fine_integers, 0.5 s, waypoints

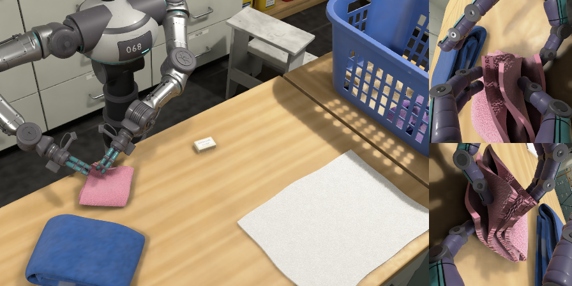R 356 -298 36, 76 50 -42, 58 -22 79, 78, tips 0 -28 96, 8 63 89, -8 60 91. L 370 -270 48, 24 -86 -44, -64 20 -74, 30, tips 0 21 96, 8 -20 97, -8 -20 96. Camera 1234 -649 1076, -53 46 -71, 61 79 5
35643,-29769,3649,16825,17871,15353,7820,0,-2796,9575,760,6313,8925,-760,5995,9087,37040,-27001,4801,10637,-23006,15576,2999,0,2120,9580,760,-1999,9657,-760,-2019,9648

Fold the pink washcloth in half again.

35644,-29770,3649,16817,17867,15372,7807,0,-2783,9577,760,6365,8911,-760,6022,9069,36387,-26779,5014,10383,-23513,14170,2993,0,2126,9580,760,-2014,9655,-760,-2035,9646
